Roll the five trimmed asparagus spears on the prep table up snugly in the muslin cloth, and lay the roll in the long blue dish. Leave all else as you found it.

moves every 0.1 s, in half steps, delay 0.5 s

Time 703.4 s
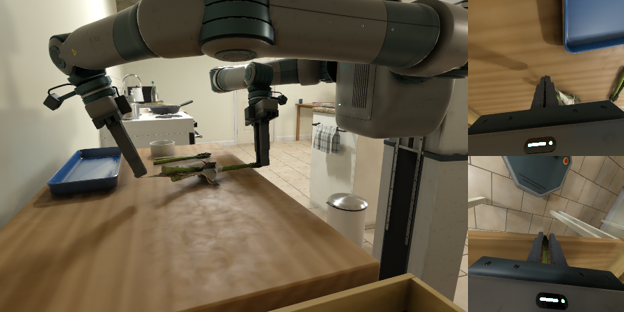C514 R520556441501594466535468412017e491493544 L447547397534593510471500596002e501478351

R506498502524500511500 L501498498
R507496500524500511500e487464419
R508496498519500511500 L501498498
hold
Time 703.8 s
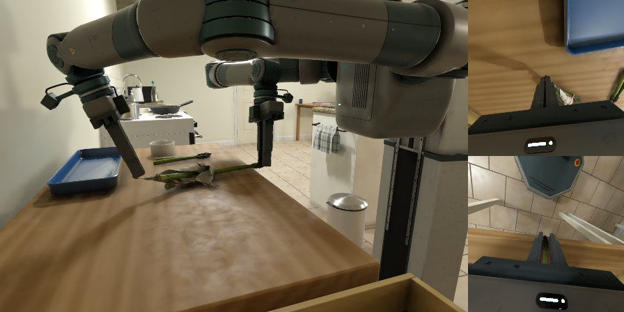C514 R521557442496598478537481409017e487488534 L446547396533594510471500596002e501477352

R504498501507500504500
hold
hold
hold
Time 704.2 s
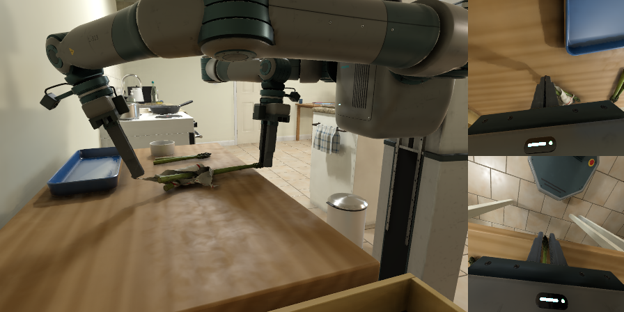C514 R521557442489599492537496407017e484483520 L446547396533594510471500596002e501477352

hold
hold
hold
L504498501
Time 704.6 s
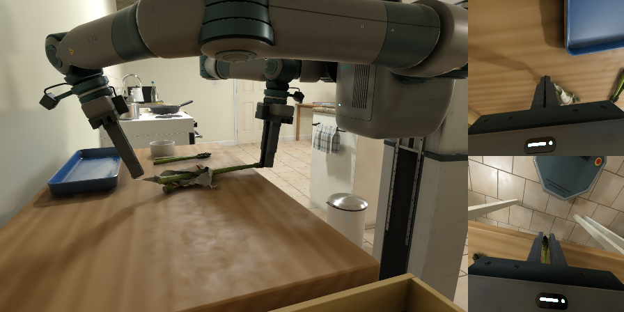C514 R522556442487599496537501407017e484480514 L446547396533594510471500596002e501478352

hold
hold
hold
hold
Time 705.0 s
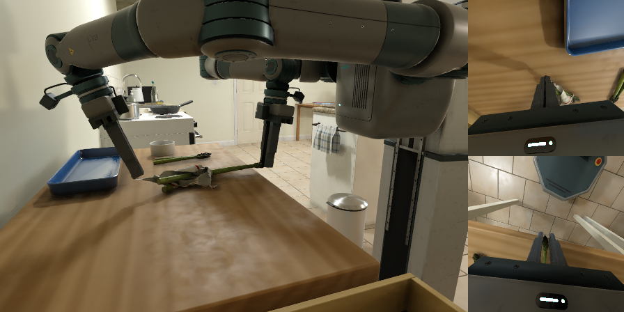C514 R522556442487599496537501407017e484480514 L446547396533594510471500596002e501478352

hold
hold
hold
hold
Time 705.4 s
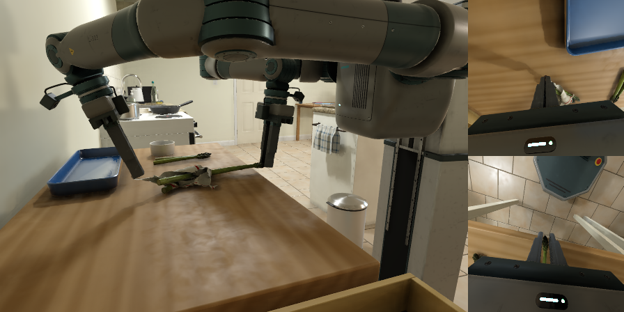C514 R522556442487599496538501407017e484480514 L446547396533594510471500596002e501478352

hold
hold
hold
hold
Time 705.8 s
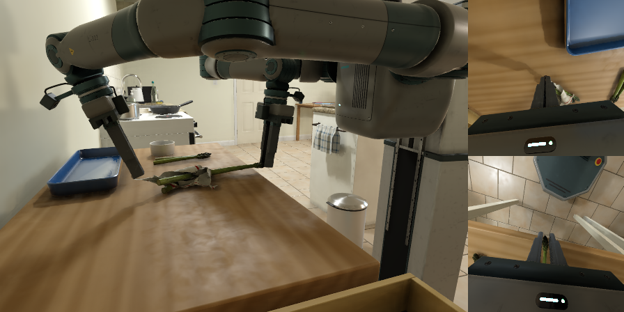C514 R522556442487599496538501407017e484480514 L446547396533594510471500596002e501478352

hold
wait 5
L503496499
hold
hold
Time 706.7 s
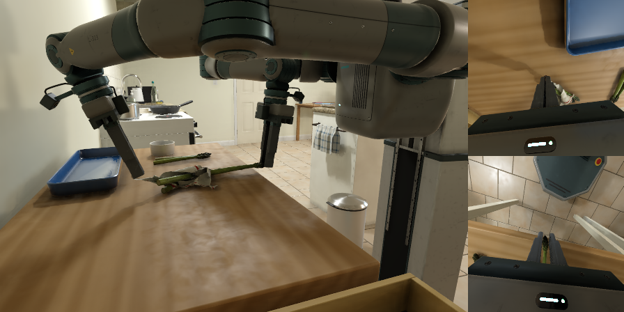C514 R522556442487599496537501407017e484480514 L446547396533594510471500596002e501478352

hold
hold
hold
L502498501
R504498501 L498498499
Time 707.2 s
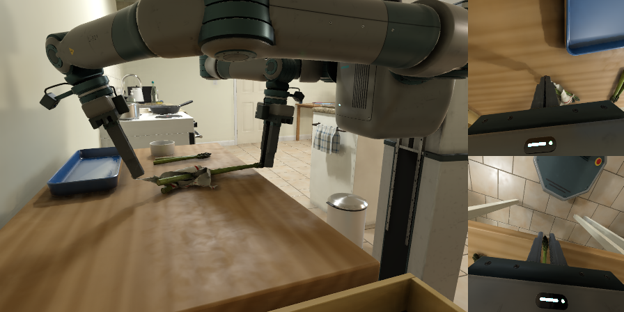C514 R522556442487599496537501407017e484480514 L446547396533594510471500596002e501477352

R506496502 L497500498
R508496503 L495500497
L496500495
R507498504 L496498495
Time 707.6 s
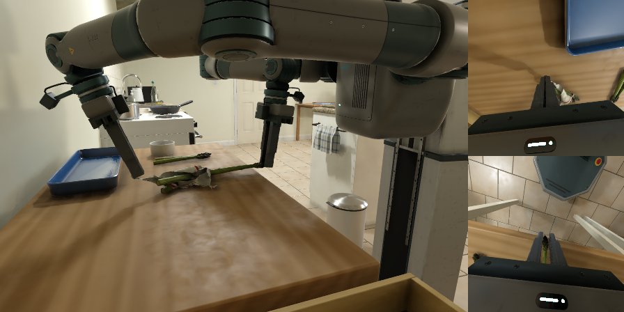C514 R522556442487599496538501407017e484480514 L446547396533594510471500596002e501477352

L495498497
R507498504 L495500497
L495500497
R506496502 L495500497
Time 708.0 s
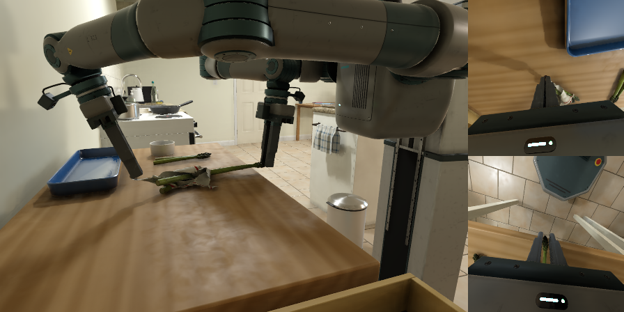C514 R522556442487599496537501407017e484480514 L445547395533594510471500596002e500478352

R506496502 L497498498
R506496502 L497498498
R508498503 L497500498
R508498503 L495500497
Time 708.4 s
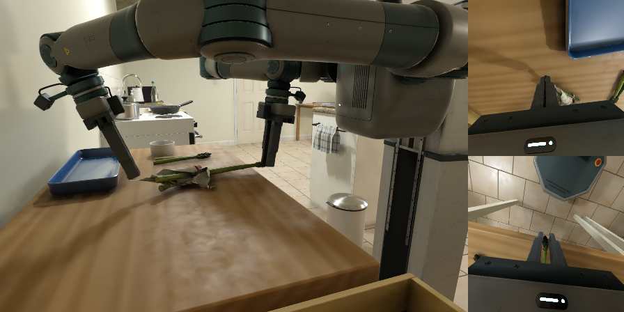C514 R523556443487599496537501407017e484480514 L444547394533594510471500596002e500478353

R507498504 L495500497
R505498503 L495500497
hold
L499498497
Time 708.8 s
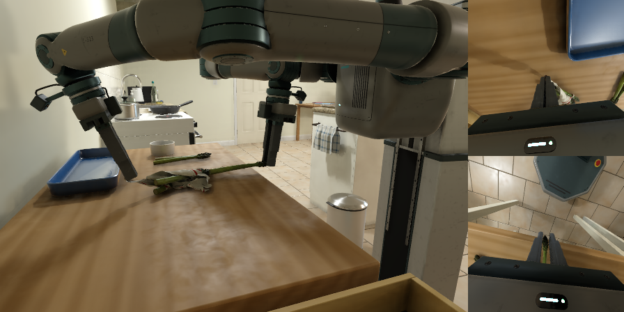C514 R524556443487599496538501407017e484480513 L443547394533594510471500596002e500478355

hold
hold
hold
hold
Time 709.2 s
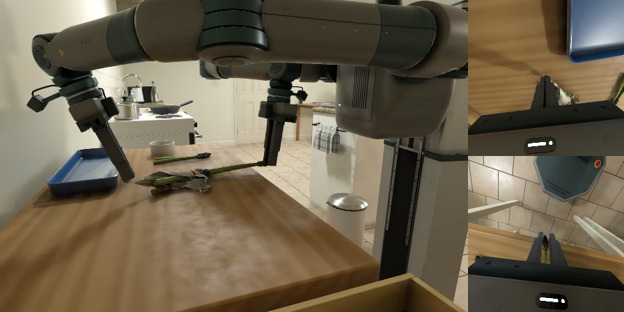C514 R524556444487599496538501407017e484480513 L442548393533594510471500596002e499479356

hold
hold
hold
hold
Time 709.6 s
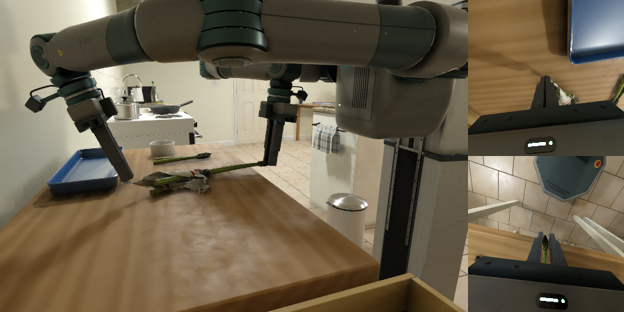C514 R524556444487599496538501407017e484480513 L441548393533594510471500596002e499479356

hold
R502498501500500500497
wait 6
R503490502500502500500
R502480504
R500472507
R499472512499502502500
R497474515500504500500
R495478518
R496484521500504500500
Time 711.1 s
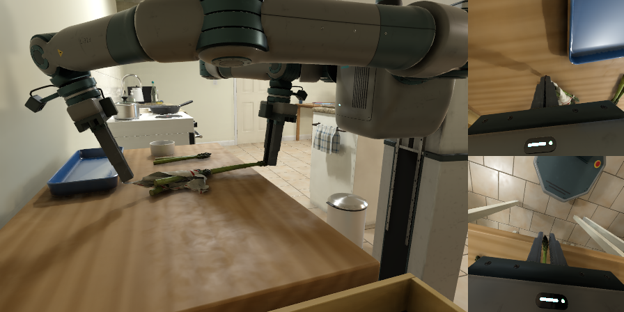C514 R524555444487599496537501407017e484480513 L441548393533594510471500596002e499479356

R493490524
R489494531498504499500
R482496541498506499500
R470498552498508499500
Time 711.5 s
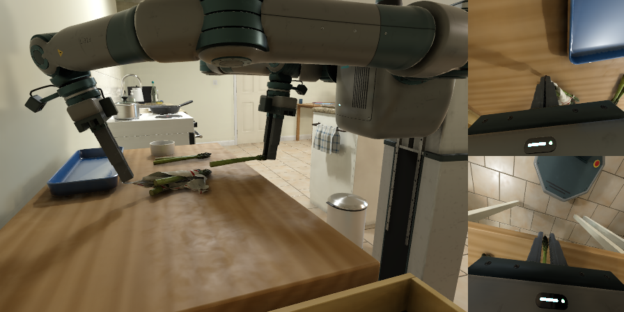C514 R524551445486599496536501407017e484476516 L441548393533594510471500596002e499479356

R458498563499508502500
R449498569499508502500e534502612
R445498569499508502500e539500608
R444498559500508500500
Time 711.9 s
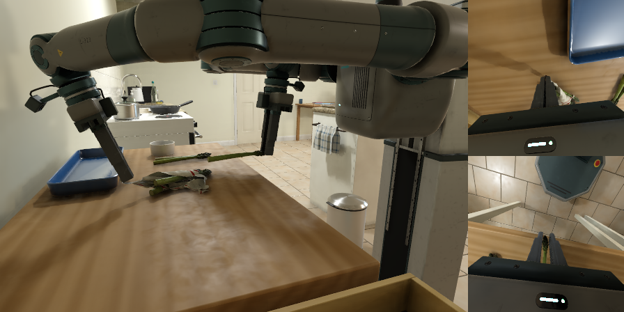C514 R522549449487599496534501406017e485475521 L441548393533594510471500596002e499479356

R446498548500506500500
R447500532500506500500
R445502518
R440504508500504500500
